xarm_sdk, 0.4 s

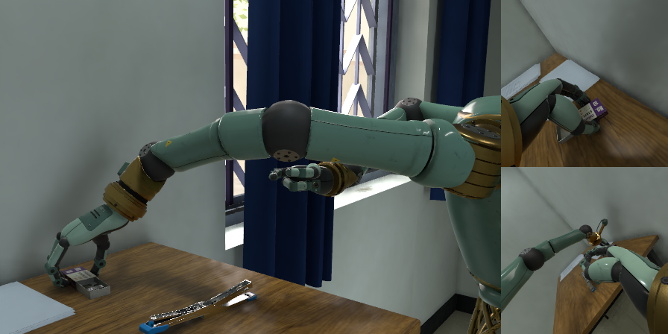R 310 188 132, -64 77 1, 77 64 0, 0, tips 28 65 79, 24 92 102, 4 33 54. L 525 457 14, 30 -4 -95, -17 -99 -1, 35, tips 13 -13 104, 19 -61 105, 6 -61 105. Camera -118 864 291, 62 -77 -16, -78 -62 0
right.set_servo_cartesian([310.5, 187.6, 131.7, -2.6, -89.7, -47.6])
right.set_gripper_position(0)
right.move_thumb(27.7, 65.2, 79.5)
right.move_index(24.3, 92.4, 101.8)
right.move_middle(4.3, 33.3, 54.0)
left.set_servo_cartesian([525.1, 457.2, 13.8, -179.4, -17.8, -9.9])
left.set_gripper_position(374)
left.move_thumb(12.7, -13.0, 104.0)
left.move_index(19.5, -61.5, 105.1)
left.move_middle(6.0, -60.6, 104.6)

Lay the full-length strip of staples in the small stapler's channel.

right.set_servo_cartesian([310.5, 187.5, 131.8, 5.8, -89.7, -56.0])
right.move_thumb(27.7, 66.0, 79.5)
right.move_index(24.4, 92.4, 101.8)
right.move_middle(4.3, 33.4, 53.9)
left.set_servo_cartesian([525.0, 457.5, 13.5, -179.4, -17.8, -9.9])
left.set_gripper_position(515)
left.move_thumb(12.7, -9.0, 104.0)
left.move_index(19.3, -69.0, 104.8)
left.move_middle(5.1, -72.8, 105.4)
